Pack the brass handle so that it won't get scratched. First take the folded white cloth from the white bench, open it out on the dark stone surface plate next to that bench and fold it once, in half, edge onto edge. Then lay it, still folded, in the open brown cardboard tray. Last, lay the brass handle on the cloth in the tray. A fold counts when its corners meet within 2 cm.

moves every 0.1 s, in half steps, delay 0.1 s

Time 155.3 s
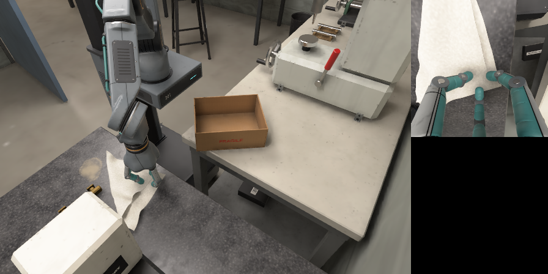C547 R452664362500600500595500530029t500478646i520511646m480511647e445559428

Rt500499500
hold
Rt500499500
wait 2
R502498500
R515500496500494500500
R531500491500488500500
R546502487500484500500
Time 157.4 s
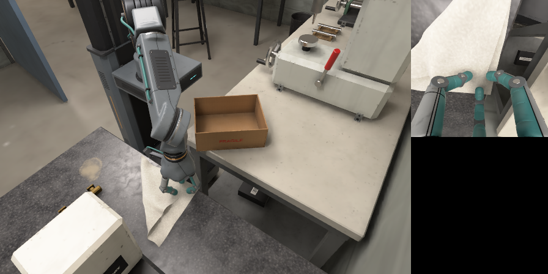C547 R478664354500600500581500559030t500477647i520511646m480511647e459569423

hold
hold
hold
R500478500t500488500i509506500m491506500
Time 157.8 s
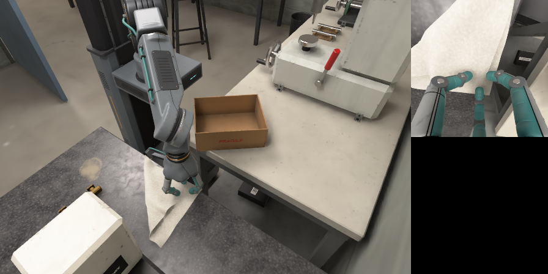C547 R479664353500600499580500560030t500477647i520511646m480511647e459569423

R500456502500502500500t500473499i520512500m480512500
R503440506498510500500t500463498i528516500m472516500
R508436511494518503500t500477499i522513500m478513500
R512446514492528503500t500491500
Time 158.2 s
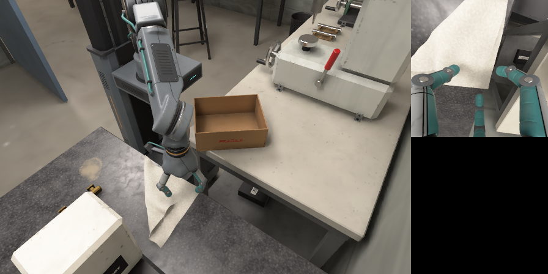C547 R479658354500600499582500558085t500445646i542524647m458524647e459567425

R517458518490534504500
R519468519490540504500
R519474519491542506500
R519476519489542506500
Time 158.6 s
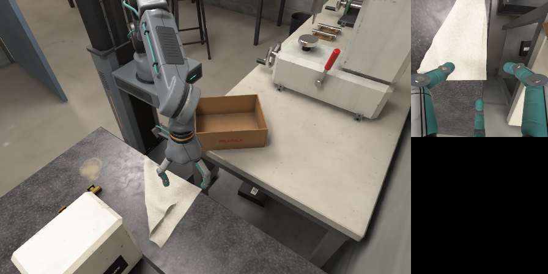C547 R482651356497600494591505541100t500442646i550529647m450529647e460561430

R519476519489542506500
R522476521488542504500
R520476521488542504500
R521476519488542504500
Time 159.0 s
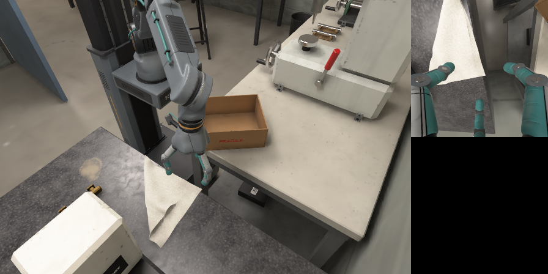C547 R485647359492599489598509517100t500442646i550529647m450529647e463557434

R519476519489542506500
R519476519489540506500
R519478519490540504500
R517480518490536504500
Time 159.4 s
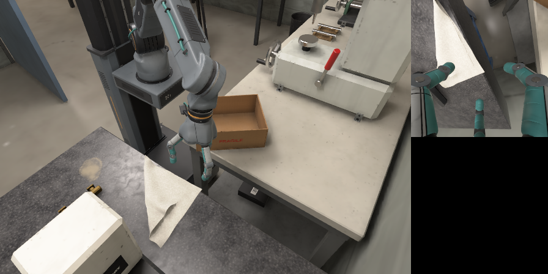C547 R488643362486598485599513493100t500442646i550529647m450529647e466555438

R514484514492528503500
R509488509496518503500
hold
hold
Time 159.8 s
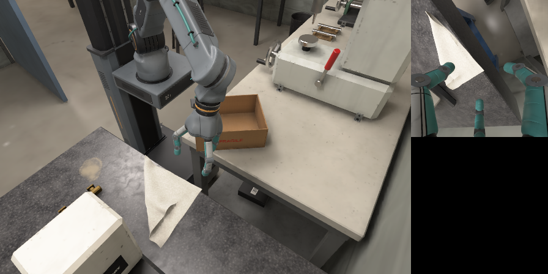C547 R491641364483597484596514478100t500442646i550529647m450529647e468553440

hold
hold
R484510486501504496500t500514500i490494500m510494500
R469522470507508491500
R450536451510512486500t500511500i490494500m510494500
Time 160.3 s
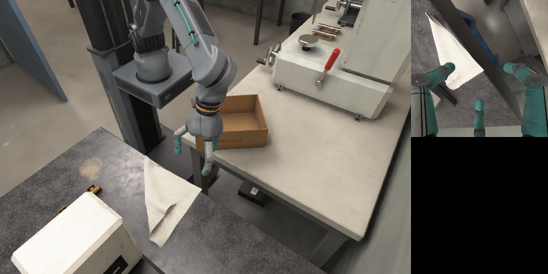C547 R490641364483597484596513476095t500445647i548528647m452528647e468554440

R437546437513514482500t500501500i497498500m503498500
R428552430515516479500t500510498i486492497m514492497
R428554428515516479500t500503499i496497499m504497499
R437558437513514482500t500513498i484491496m516491496
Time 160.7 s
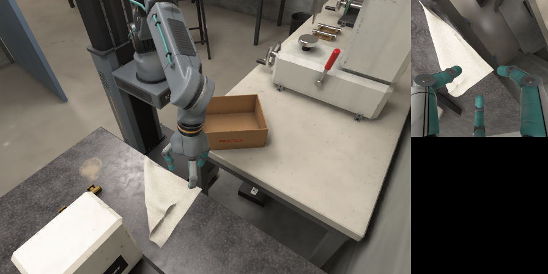C547 R482648355490599492595507470070t500457646i537521646m463521646e463562430

R450562451510512484500t500499501i503502501m497502501
R469558470
R483550484503504495500
R495532495
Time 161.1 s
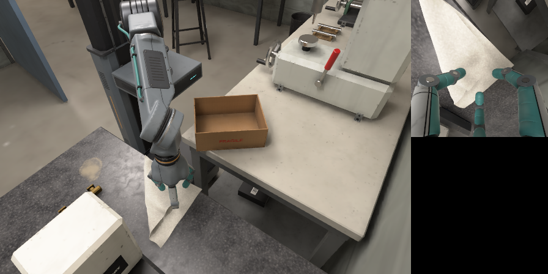C547 R473658346499600499593501463060t500461646i532519646m468519646e456573420

hold
Rt500499500
hold
R498498502
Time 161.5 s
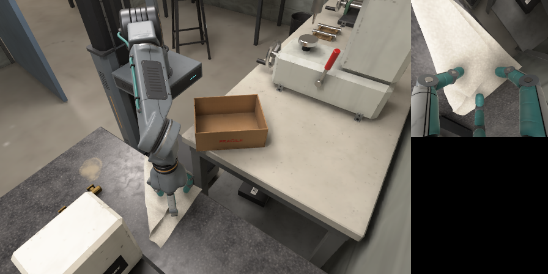C547 R472663345500600500593500463066t500459646i535521646m465521646e456576418

hold
R498500502
R500502502
R500506502
R500508502
R500510502
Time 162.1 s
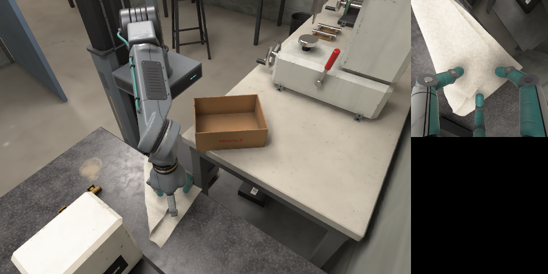C547 R472663345500600500593500463066t500459646i535521646m465521646e456576418

R500510502
R500498500
Ri501500501
hold
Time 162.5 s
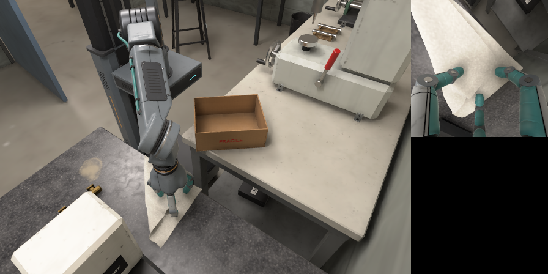C547 R472664345500600500593500463066t500459646i535520646m465521646e456577418

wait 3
R501498504500498500500
R502500510498492498500i501501501
R504502515498488498500
R505502519498482500500
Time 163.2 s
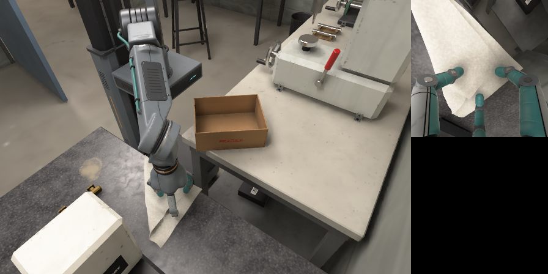C547 R472664345500600500593500464066t500459646i535520646m465521646e456576418

R505500521500480500500
R505502521500480502500i503500501
R505502517500484500500
R504502514i504500501
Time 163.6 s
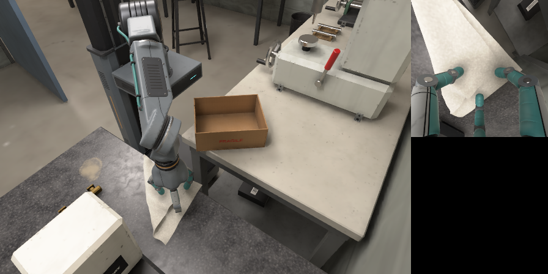C547 R473664348501600500596499474065t500459646i534521647m465521646e456573420

hold
hold
Ri505500500
hold
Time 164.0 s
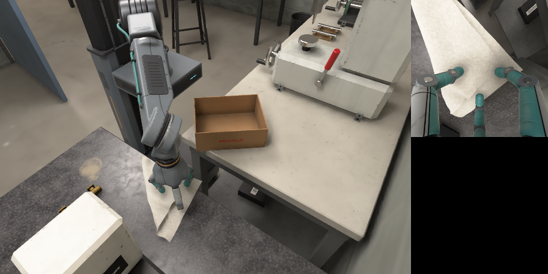C547 R474664350501600500597499478065t500459646i534520647m465521646e456572421

hold
R500476502t500487500i516507500m489506500
R502456502498500502500t500479500i522511500m485508500
R513438506495508505500t500483500i518511499
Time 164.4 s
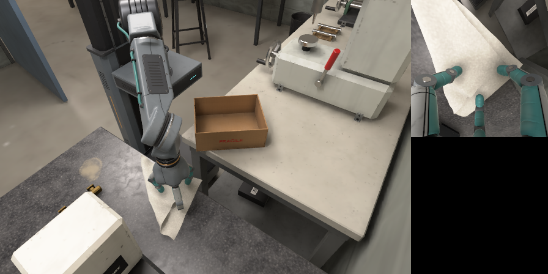C547 R474663350501600500597499478081t500452647i544524647m459524647e456571421

R525434514491516507500t500494500i504504500
R536444523488526512500t500501500i496500500
R545456527484532515500i495498500
R549468531484534515500
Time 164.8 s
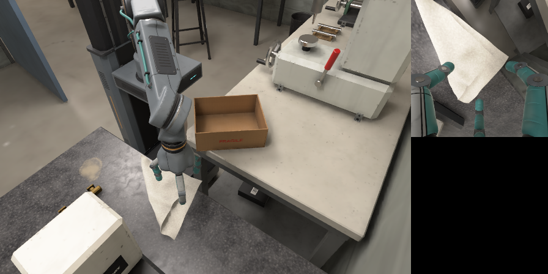C547 R477653352496600495595502468102t500441647i552530647m450529646e458565426

R551472530482536515500
R551474530482536517500
R551474530482538517500
R553474530482538517500
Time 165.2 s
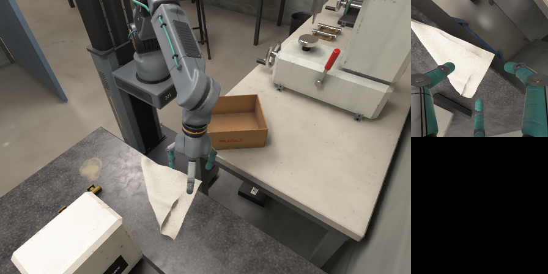C547 R486649357485598487586506449100t500442647i551529646m450529646e465560432

R551476528482536515500
R545478525484530513500
R536482521487524510500
R522488513491516507500
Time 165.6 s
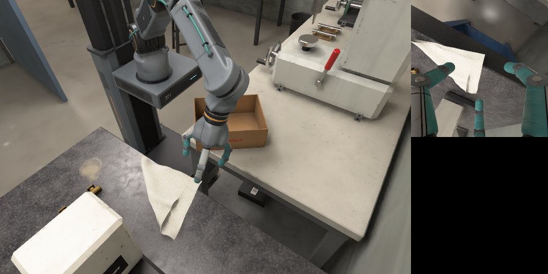C547 R493645361474595482574507433100t500442647i551529646m450529646e473559437

hold
hold
hold
hold
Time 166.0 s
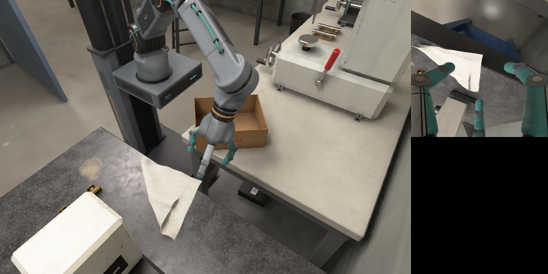C547 R495644362471594480570507429100t500442647i551529646m450529646e476560438

R501508504495504505500
R501518508488508512500
R504528512483512519500
R506534513477514522500
R506538515473516524500
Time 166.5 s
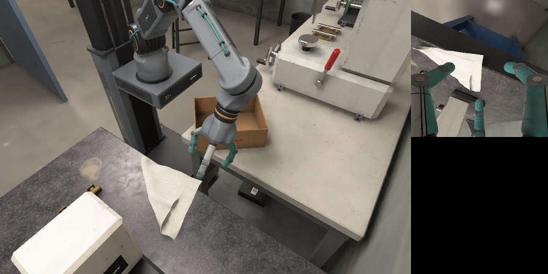C547 R496646363465591477567507426100t500442647i551529646m450529646e478561439

R506540515472516525500
R506540513472516527500
R506540511474516526500
R506542511476514526500
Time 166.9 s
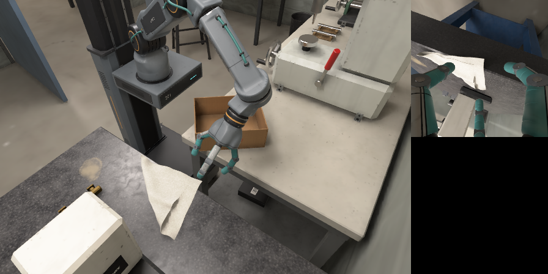C547 R496653364450581468559504419100t500442647i551529646m450529646e485565440

R504542510476510526500
R501540506478508526500
R499538504480504525500
R496538503483504523500
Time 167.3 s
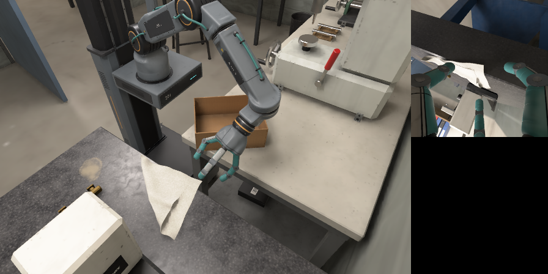C547 R497659366437568462553502415100t500442647i551529646m450529646e493573439

R496538501485502523500
R494536499485500523500
R491532495487500520500
R480526491490500516500
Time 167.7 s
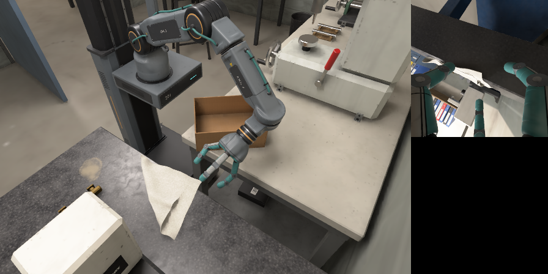C547 R496665366428555457551501414100t500442647i551529646m450529646e498582438

R473518486494500511500
R467510483
R469504483
R476502488
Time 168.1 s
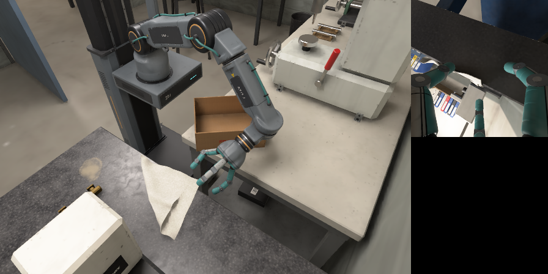C547 R492669363424548455551501414100t500442647i551529646m450529646e499587435

hold
hold
hold
hold
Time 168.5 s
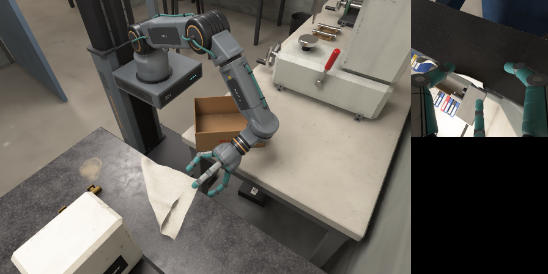C547 R489669362424547455551501414100t500442647i551529646m450529646e498588434

hold
hold
R498496500
hold
hold
R498498500
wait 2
Ri486492500m514492500
Ri491495503m508495503
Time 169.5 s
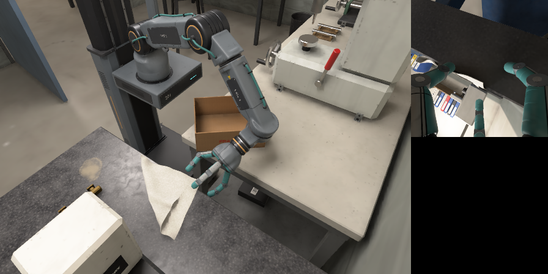C547 R489669362424547455551501414100t500442647i550529646m450528646e498587434

Ri485492500m516491499
Ri485491498m516491498
Ri485491497m516491497
Ri485491496m515492496
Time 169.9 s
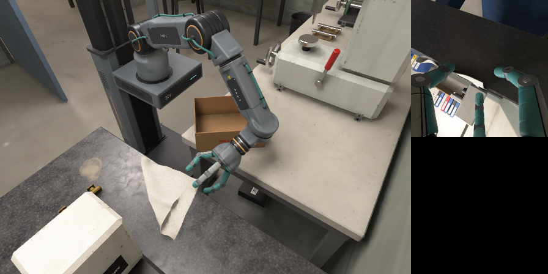C547 R489669362424547455551501414071t500442647i532518646m469517646e498587434

Ri485492495m515492495
Ri486492494m514492494
Ri486492493m513492493
Ri487492492m513492492
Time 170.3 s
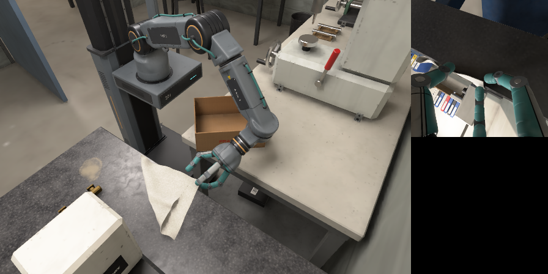C547 R489669362424547455551501414044t500442647i514508640m487508640e498587434

Ri488493491m512493491
Ri488493490m512493490
Ri488495490m512495490
Ri487496490m513496490
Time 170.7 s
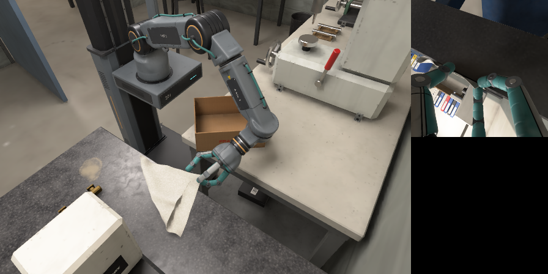C547 R489669362424547455551501414032t500442647i507500634m493500634e498587434

R498492500i487497490m513497490
R496476499i487497490m513497490
R491460495m513498490
R487446494500498498500i486498490m513498490
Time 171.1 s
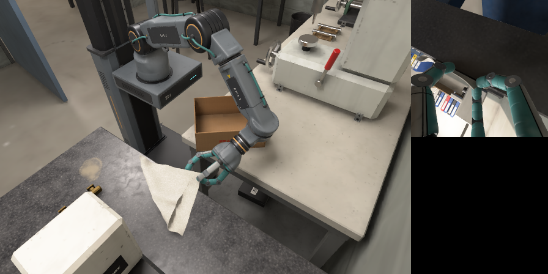C547 R489667361424547455551501414033t500442647i507498632m494498632e497587434

R482440491501498496500i486498490m514498490
R478434489503500491500
R474432488506500487500m514498490
R470430487509500482500
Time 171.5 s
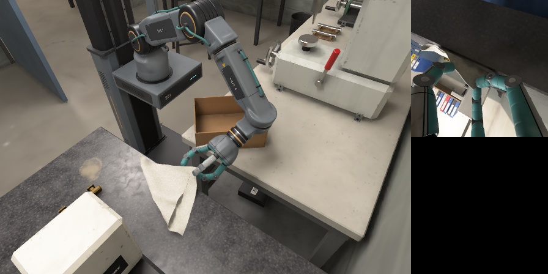C547 R486658360426550455552500415033t500442647i507498632m494497632e494579435

R465428485511500480500
R463428484513500480500
R463428484513500480500
R463428486513500480500
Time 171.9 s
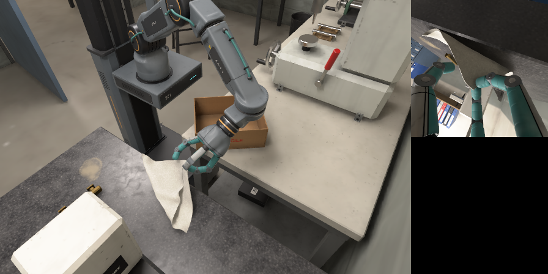C547 R481647357432560458552500415033t500442647i507498632m494497632e486568437

R466426487513500480500
R466424489511500480500
R466424489511500480500
R468426489511500480500
